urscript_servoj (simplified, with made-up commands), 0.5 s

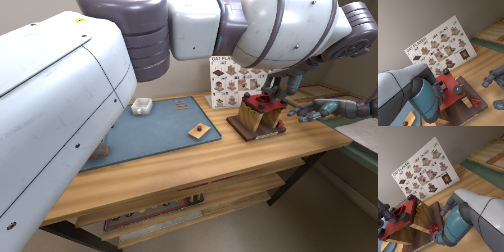R joints 95 93 -66 93 144 -48 16, 676 -540 85, 5 88 -46, 95 -19 -26, 31, tips 21 22 153, 22 93 155, 8 55 93. L joints 145 -15 -92 75 72 -92 96, 691 -395 164, 1 -1 -100, -99 -12 0, 0, tips 30 -55 100, 26 -59 153, 8 -54 93. Torso joints 279. Camera 263 -9 400, 78 -8 -62, -11 -99 0
right: servoj([1.6513, 1.6283, -1.1485, 1.6316, 2.5191, -0.8311, 0.2862])
right: rq_move(189)
right: set_thumb([0.021, 0.022, 0.153])
right: set_index([0.022, 0.093, 0.155])
right: set_middle([0.008, 0.055, 0.093])
left: servoj([2.5228, -0.2598, -1.6094, 1.3024, 1.2545, -1.6011, 1.6773])
left: rq_move(255)
left: set_thumb([0.030, -0.055, 0.100])
left: set_index([0.026, -0.059, 0.153])
left: set_middle([0.008, -0.054, 0.093])
set_torso([0.279])

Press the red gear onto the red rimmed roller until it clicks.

right: servoj([1.6311, 1.6483, -1.1954, 1.7085, 2.5902, -0.6689, 0.1238])
right: rq_move(186)
right: set_thumb([0.022, 0.022, 0.153])
right: set_index([0.021, 0.094, 0.154])
left: set_index([0.025, -0.059, 0.154])
left: set_middle([0.009, -0.054, 0.093])
